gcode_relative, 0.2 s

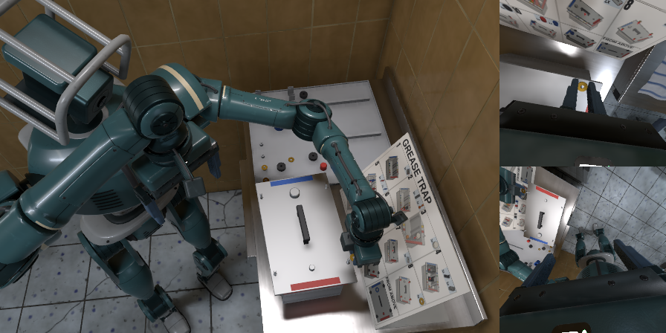R 351 28 562, 0 0 -100, 0 -100 0, 110. L 555 291 187, 0 0 -100, 81 -58 0, 18. Base. Camera 703 -107 1144, -45 34 -83, 69 72 -7

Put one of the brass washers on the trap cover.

T2 G91 G1 X0.0 Y-0.3 Z-2.4 A0.0 B0.2 C0.1 S0.0
